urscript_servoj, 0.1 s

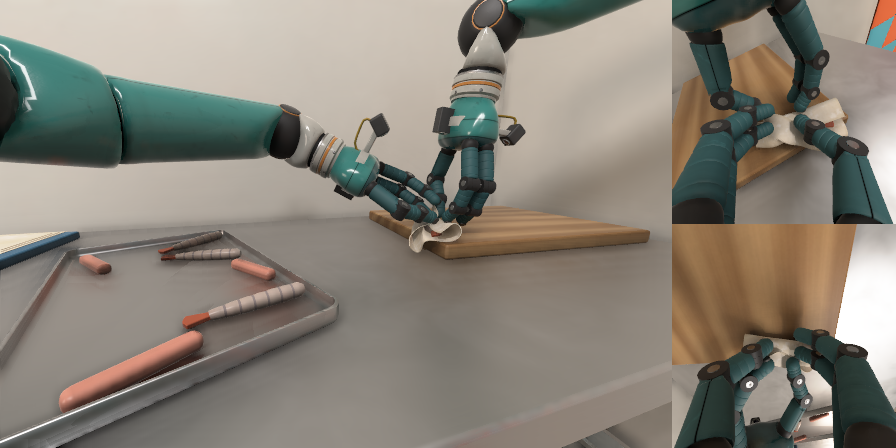R joints 132 90 -108 109 111 -70 -134, 491 -298 899, 3 13 -99, -99 12 -2, 22, tips 0 -21 145, 12 19 147, -12 19 146. L joints 104 10 -56 46 123 -65 -1, 504 -270 901, -35 -81 -46, -80 52 -30, 21, tips 0 19 145, 12 -19 147, -12 -19 147. Torso joints 382. Base. Head -18 12. Camera 184 -29 959, 93 -30 -21, -31 -95 0
servoj([2.3111, 1.5749, -1.8766, 1.8942, 1.9334, -1.2299, -2.3355]) # right
rq_move(210) # right
set_thumb([0.000, -0.021, 0.145]) # right
set_index([0.012, 0.019, 0.147]) # right
set_middle([-0.012, 0.019, 0.146]) # right
servoj([1.8117, 0.1697, -0.9744, 0.7949, 2.1423, -1.1356, -0.0255]) # left
rq_move(212) # left
set_thumb([0.000, 0.019, 0.145]) # left
set_index([0.012, -0.019, 0.147]) # left
set_middle([-0.012, -0.019, 0.147]) # left
set_torso([0.382])
set_base([0.000, 0.000, 0.0000])
set_head([-0.3126, 0.2092])

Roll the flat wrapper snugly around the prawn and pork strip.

servoj([2.3100, 1.5671, -1.8742, 1.8905, 1.9337, -1.2271, -2.3342]) # right
rq_move(212) # right
set_thumb([0.000, -0.019, 0.145]) # right
set_index([0.012, 0.019, 0.146]) # right
set_middle([-0.012, 0.018, 0.146]) # right
servoj([1.8060, 0.1744, -0.9754, 0.7993, 2.1384, -1.1312, -0.0239]) # left
rq_move(209) # left
set_thumb([0.000, 0.020, 0.145]) # left
set_index([0.012, -0.020, 0.147]) # left
set_middle([-0.012, -0.020, 0.147]) # left
